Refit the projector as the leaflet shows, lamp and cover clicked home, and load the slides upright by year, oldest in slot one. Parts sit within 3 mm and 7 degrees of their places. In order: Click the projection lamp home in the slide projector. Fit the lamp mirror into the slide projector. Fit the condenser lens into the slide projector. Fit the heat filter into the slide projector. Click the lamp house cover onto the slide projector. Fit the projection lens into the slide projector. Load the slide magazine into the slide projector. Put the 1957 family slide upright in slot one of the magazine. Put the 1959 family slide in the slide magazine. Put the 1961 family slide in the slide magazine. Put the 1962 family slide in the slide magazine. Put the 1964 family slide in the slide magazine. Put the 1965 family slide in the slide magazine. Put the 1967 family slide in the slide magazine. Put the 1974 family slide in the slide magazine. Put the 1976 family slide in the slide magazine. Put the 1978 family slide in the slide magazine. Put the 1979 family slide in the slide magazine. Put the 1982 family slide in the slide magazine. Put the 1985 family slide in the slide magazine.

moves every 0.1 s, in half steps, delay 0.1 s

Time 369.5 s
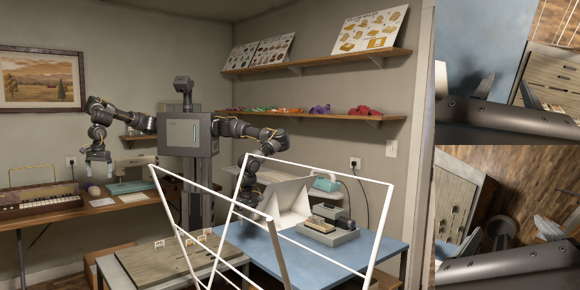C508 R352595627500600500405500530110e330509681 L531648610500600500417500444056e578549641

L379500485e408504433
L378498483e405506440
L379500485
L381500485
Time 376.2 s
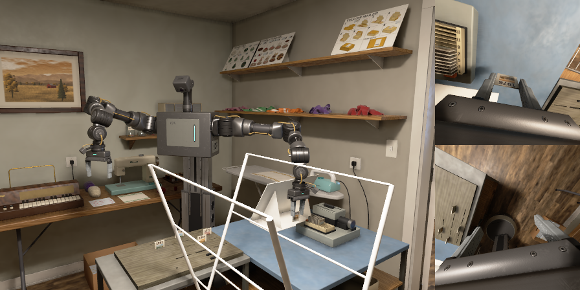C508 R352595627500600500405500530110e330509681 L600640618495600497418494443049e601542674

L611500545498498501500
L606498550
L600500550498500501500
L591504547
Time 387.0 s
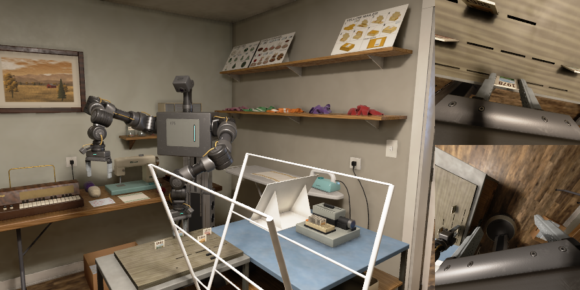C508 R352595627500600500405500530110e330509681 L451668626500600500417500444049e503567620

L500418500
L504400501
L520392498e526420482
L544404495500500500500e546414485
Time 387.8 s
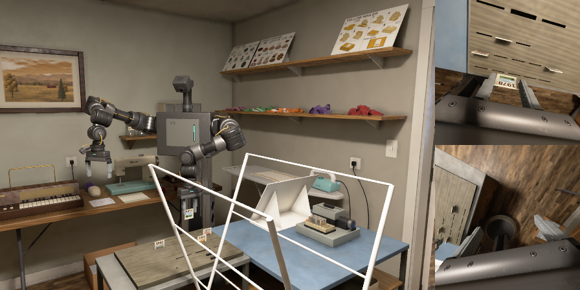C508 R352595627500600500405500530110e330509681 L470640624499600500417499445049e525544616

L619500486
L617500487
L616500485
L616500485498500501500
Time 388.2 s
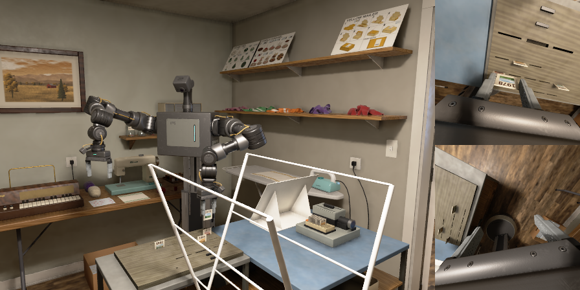C508 R352595627500600500404500530110e330509681 L491640621498600500417498444049e543543620

L618500484
L617500487
L616500485
L616500485
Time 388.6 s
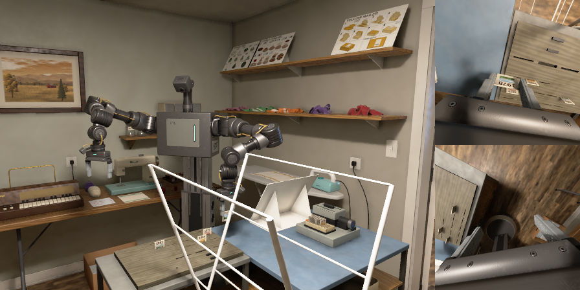C508 R352595627500600500405500530110e330509681 L515640617497600499417497444049e565543631

L616500485498500501500
L617500487
L616498485
L616498485501500502500
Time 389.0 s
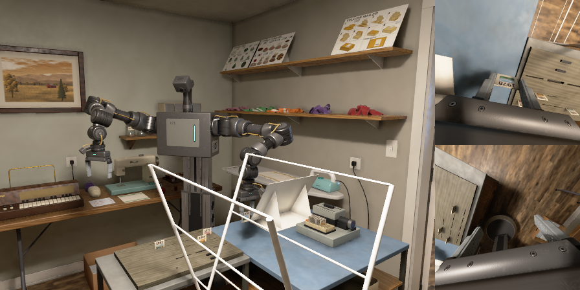C508 R352595627500600500405500530110e330509681 L538640614497600498417497444049e582542645

L618500484
L618500484498498501500
L616500485e530496545
L617500487498500501500e524494533
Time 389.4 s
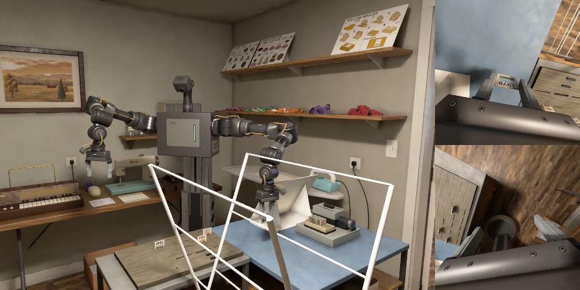C508 R352595627500600500405500530110e330509681 L564640610496600498418495444049e593542659

L617500487
L618500489
L615500496
L618500505498498501500
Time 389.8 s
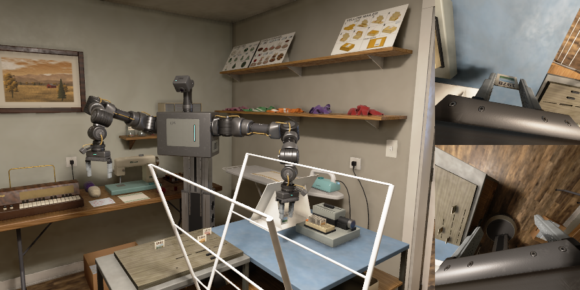C508 R352595627500600500405500530110e330509681 L587640608495600498417494444049e596542663

L618500518
L615498529
L610498543500500500500
L605500553
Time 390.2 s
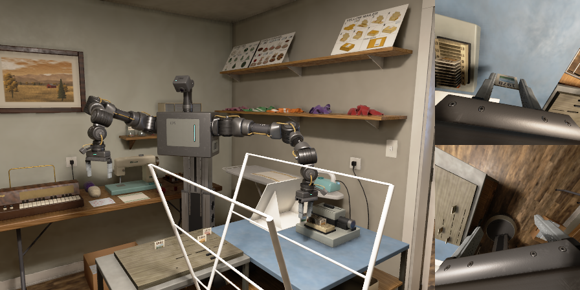C508 R352595627500600500404500530110e330509681 L608640612494600497418493443049e597542666

L601500562
L596500566498500501500
L589500564
L580504560
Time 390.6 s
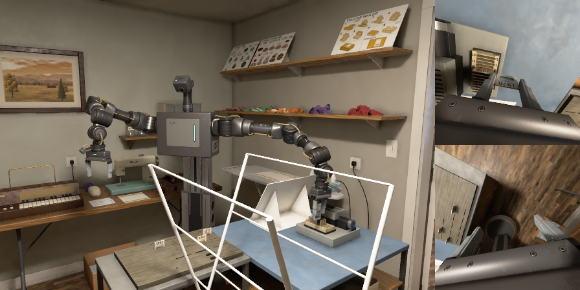C508 R352595627500600500404500530110e330509681 L630640625493600496418492443049e600544672

L556522542
L533540526
L512546511
L502538506
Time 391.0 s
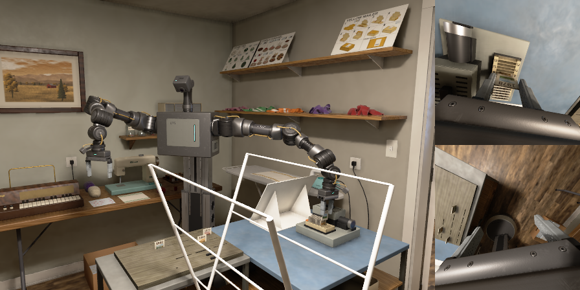C508 R352595627500600500405500530110e330509681 L638646631493600497418492443049e600545672

L498522501
hold
hold
hold
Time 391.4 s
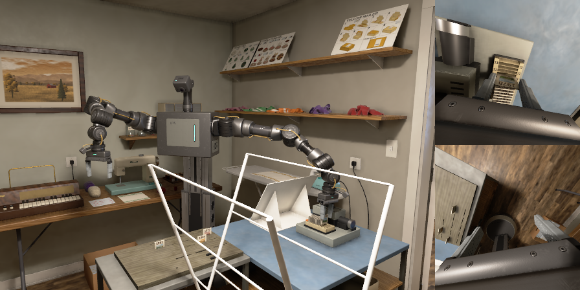C508 R352595627500600500405500530110e330509681 L638650632493600496418492443049e599547671

hold
L500500500
L500502500
L502502499498500501500
L502502499496500499500
L502502501
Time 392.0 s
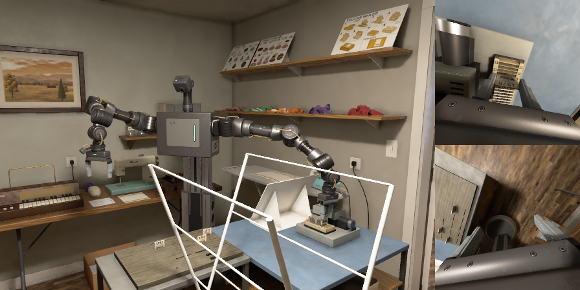C508 R352595627500600500405500530110e330509681 L638650631493600496418492443049e599548671

L502504501499502498500
L502504501
L500506500501500498500
L500506500503500495500
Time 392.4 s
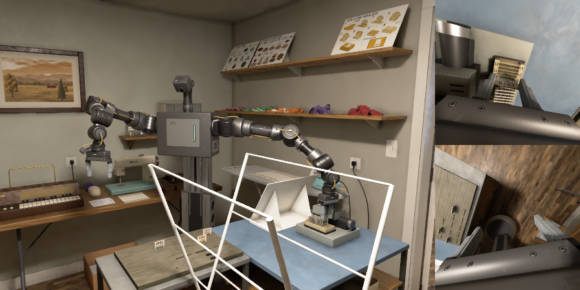C508 R352595627500600500405500530110e330509681 L639651631494600495417492444049e599548671

L500500500500500500500
L500498500501500502500
L502500501
hold
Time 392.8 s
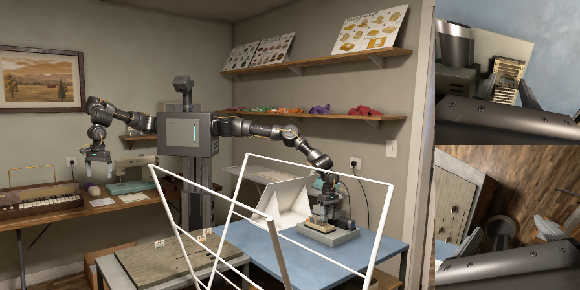C508 R352595627500600500405500530110e330509681 L639651632495600496417493444049e599548671

hold
hold
L498490499498500499500
L495482497
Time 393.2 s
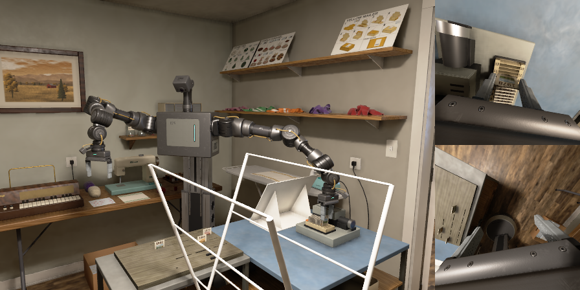C508 R352595627500600500405500530110e330509681 L639651632495600496417493444049e599548671

L496482499498500501500
hold
hold
hold
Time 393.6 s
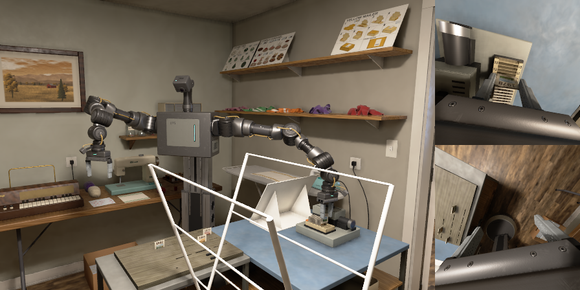C508 R352595627500600500405500530110e330509681 L638648631495600495417493444049e600546673

hold
hold
hold
hold
L500500500
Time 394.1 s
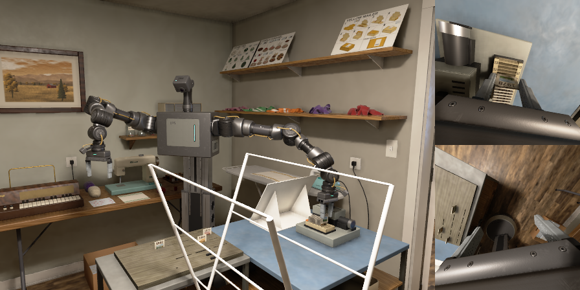C508 R352595627500600500405500530110e330509681 L638648631495600495417493444049e600546673

L500504500498500501500
L502508499
L502508501499500502500
L503508503
L501506502500500500500
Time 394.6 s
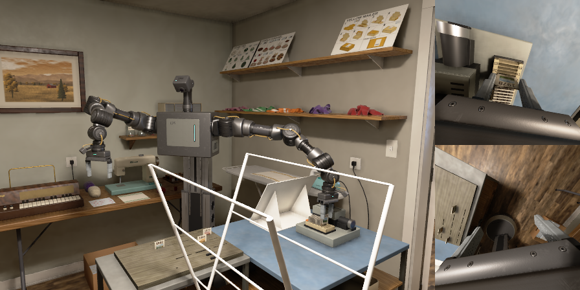C508 R352595627500600500405500530110e330509681 L638650631494600494417492444049e600547672

L500506500501500498500
L500506500503500495500
hold
L500504500503500497500
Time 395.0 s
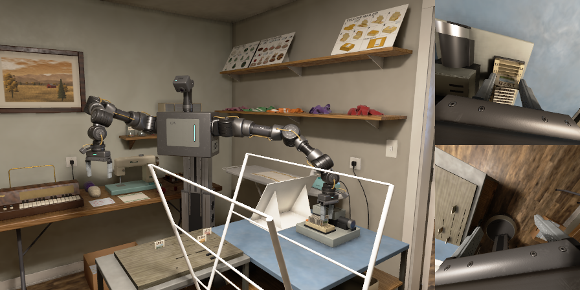C508 R352595627500600500405500530110e330509681 L639651631496600495417494444049e599547671

L500506500501500498500
L500508500503500497500
L498508501501500498500
L502502499500500500500
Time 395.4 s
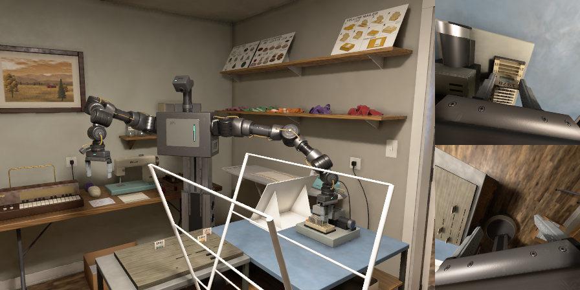C508 R352595627500600500405500530110e330509681 L638651631498600497417496444049e599548670

L502502501
hold
hold
hold
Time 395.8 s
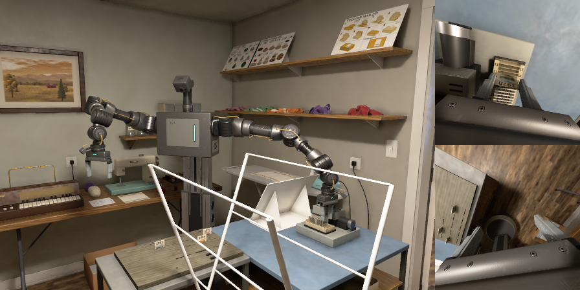C508 R352595627500600500405500530110e330509681 L638651631497600496417496444049e599547671

hold
L501496504
L501490502501500504500
L501486502500500506500
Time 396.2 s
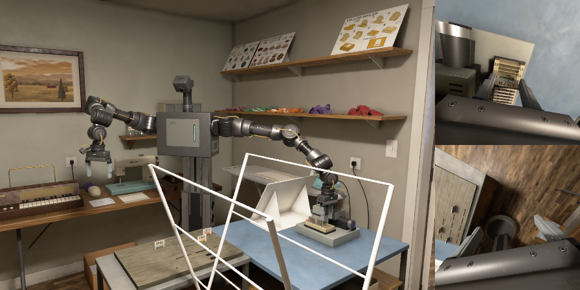C508 R352595627500600500405500530110e330509681 L638651631498600496417496444049e599547671

L500486500498500507500
L500490500
L500494500
hold
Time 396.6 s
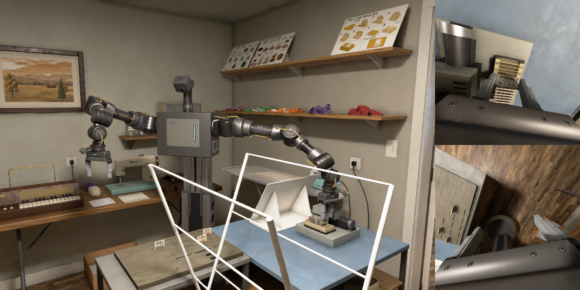C508 R352595627500600500404500530110e330509681 L639649632494600495417492444049e600547672

hold
hold
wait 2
L498502501
L498506499498500501500
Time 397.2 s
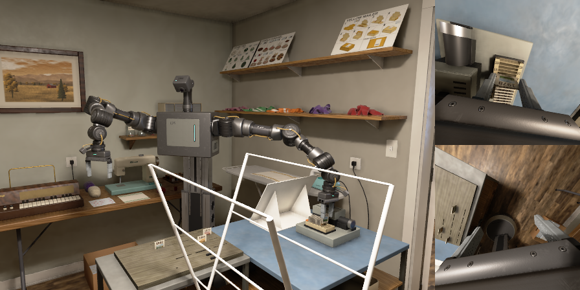C508 R352595627500600500405500530110e330509681 L639649631494600495417492444049e600547672

L498508499
L501508502
L502508501499500498500
L502506501
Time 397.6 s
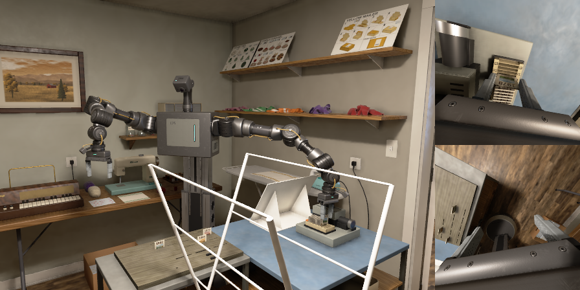C508 R352595627500600500405500530110e330509681 L638650631494600495417492444049e600547672

L500506500501500496500
L498504499
L498504499503500497500
L498506499501500498500
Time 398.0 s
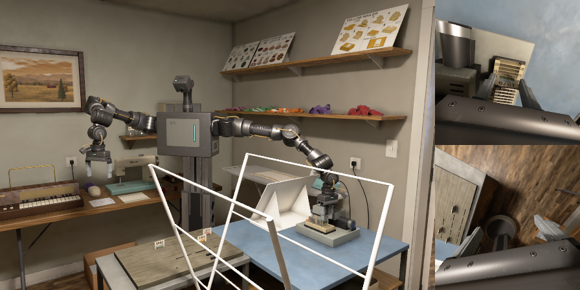C508 R352595627500600500405500530110e330509681 L639651631497600496417495444049e599547671

L498508499501500498500
L498508499501500498500
L502500499
L502500501
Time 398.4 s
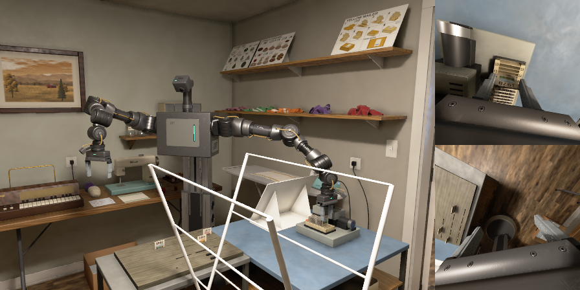C508 R352595627500600500405500530110e330509681 L638651631499600497417498444049e599547671

hold
hold
hold
hold
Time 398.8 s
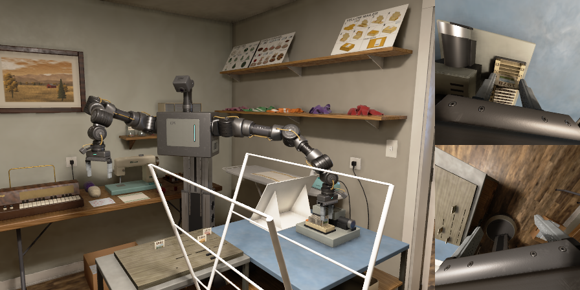C508 R352595627500600500405500530110e330509681 L639651631498600497417497444049e599547671

L500496500499500502500
L499490498497502505500
L499486498496502507500
L498486499496500507500
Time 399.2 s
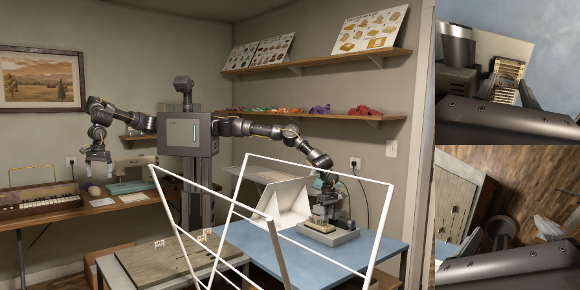C508 R352595627500600500405500530110e330509681 L639650631496600495417494445049e600547672

L498490501
hold
hold
hold
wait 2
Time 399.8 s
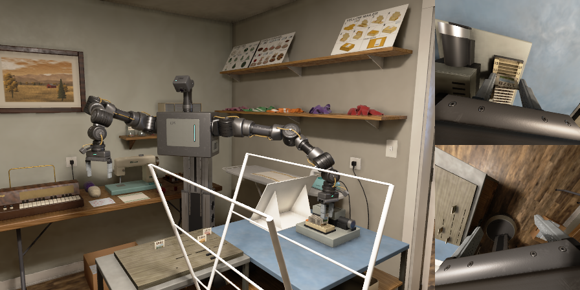C508 R352595627500600500405500530110e330509681 L639649631494600494417492444049e600547672

hold
L500502500
L498506499
L498510501
L501508502
L503506503501500498500
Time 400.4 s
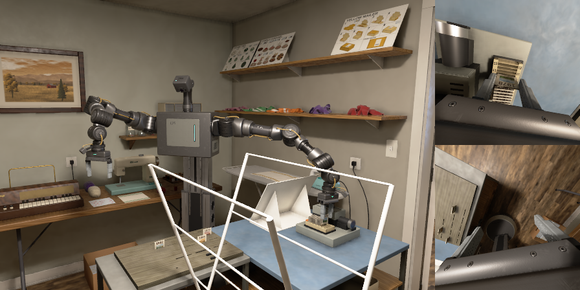C508 R352595627500600500405500530110e330509681 L638650631494600494417492445049e600547672

L502506501
L500506500501500498500
L499506498503500495500
L498506499
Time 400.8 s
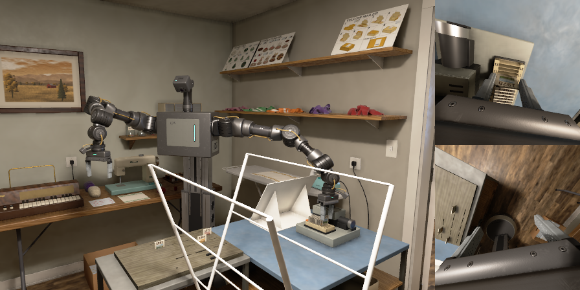C508 R352595627500600500405500530110e330509681 L639651631495600495417493444049e599548671

L498508499503500497500
L498508499501500498500
L502502499500500500500
hold
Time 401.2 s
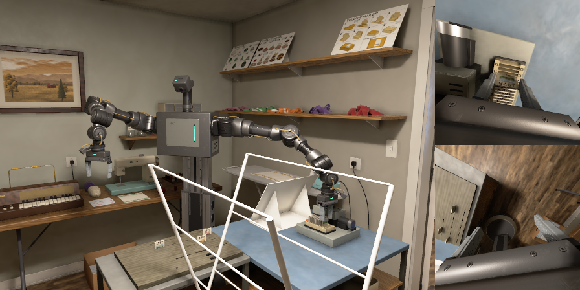C508 R352595627500600500405500530110e330509681 L638651631499600498417498444049e599548670

hold
hold
hold
hold
L500496500499502502500
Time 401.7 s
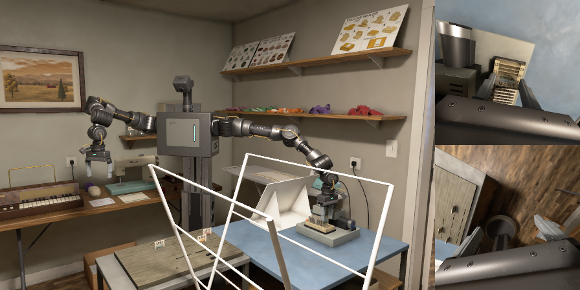C508 R352595627500600500405500530110e330509681 L639651631498600497417496444049e599548670

L498490501497502505500
L498486501497500505500
L498486501497500505500
hold
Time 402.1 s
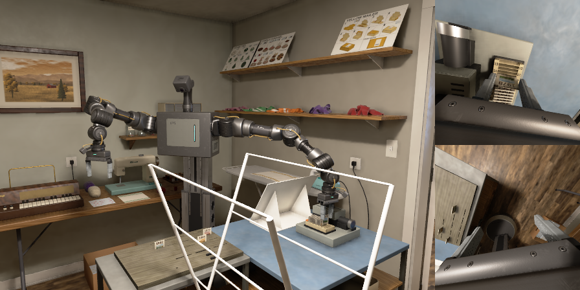C508 R352595627500600500405500530110e330509681 L638649631495600495417493445049e600547672

L500496500499500502500
hold
L500500500
hold
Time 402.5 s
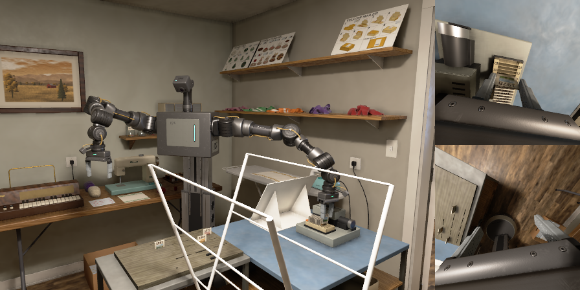C508 R352595627500600500405500530110e330509681 L638649631494600495417492445049e600547672

hold
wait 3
L498504501500498500500
L496508501502496499500
L497512503
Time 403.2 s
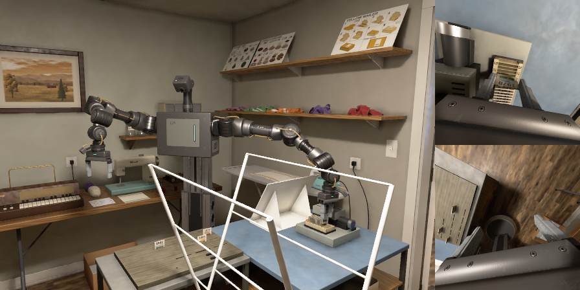C508 R352595627500600500405500530110e330509681 L638649631494600495417492444049e600547672

L499512502
L502508501
L502506501499500498500
L502506501501500498500
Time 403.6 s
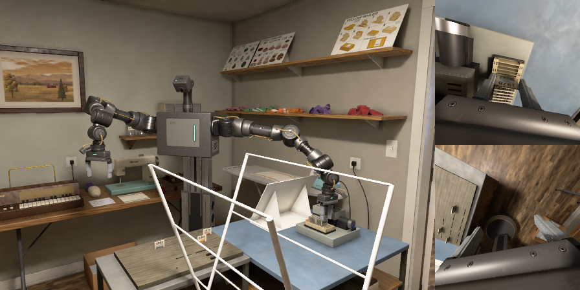C508 R352595627500600500405500530110e330509681 L638651631494600496418492443049e599548671

L500506500501500498500
L500504500503500497500
L499506498503500495500
L499506498
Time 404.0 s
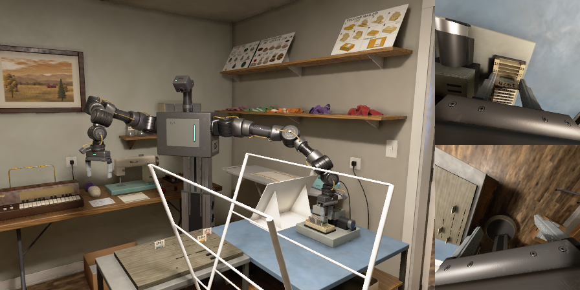C508 R352595627500600500405500530110e330509681 L638652632495600497418494443049e599548670

L499506498501500496500
L498504501
L498502501503500495500
L498504501
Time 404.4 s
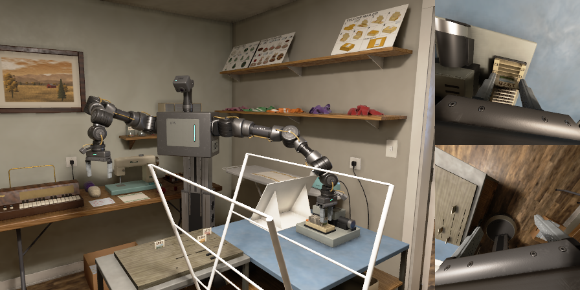C508 R352595627500600500405500530110e330509681 L638653631498600498418497443049e599549670

L498506499503500497500
L500508500
L500508500
L501510502
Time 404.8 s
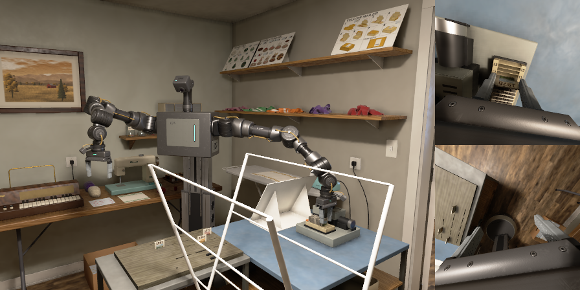C508 R352595627500600500405500530110e330509681 L638655631500600500418500443049e598549669

L498512501
hold
hold
L500500500
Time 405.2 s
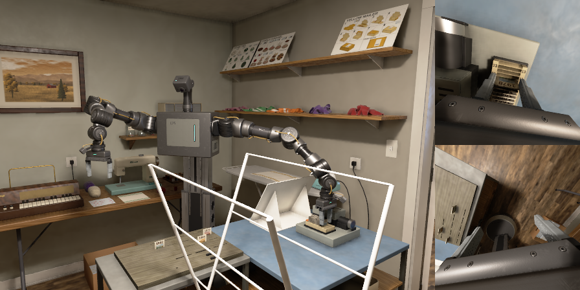C508 R352595627500600500404500530110e330509681 L638657631500600500418500443049e597550668

hold
hold
L500500500500500500510
L500500500500500500507
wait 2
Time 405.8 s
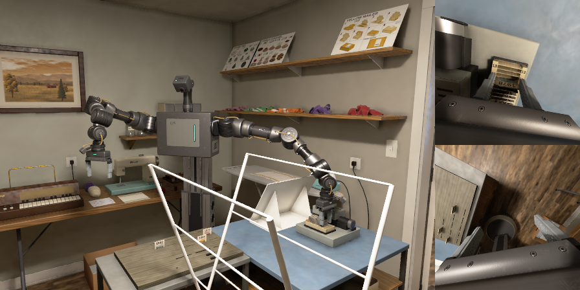C508 R352595627500600500405500530110e330509681 L638657631500600500418500443056e597551668

hold
hold
hold
hold
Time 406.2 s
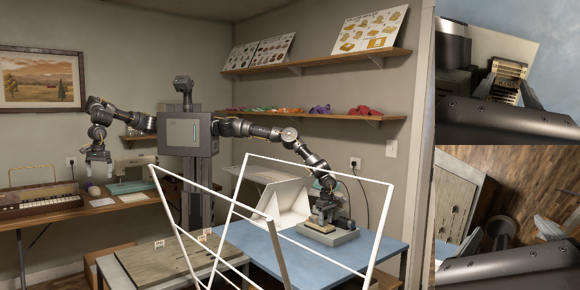C508 R352595627500600500405500530110e330509681 L638657631500600500418500443056e597551668

L500474500
L493452498
L461450482
L425468465
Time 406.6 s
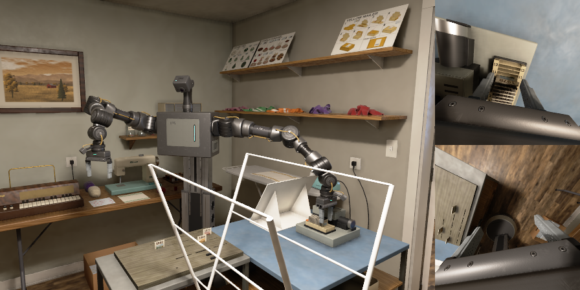C508 R352595626500600500404500530110e330509681 L637652631500600499418500443056e599548670

L401484452
L393496446
L390500443
L390500445
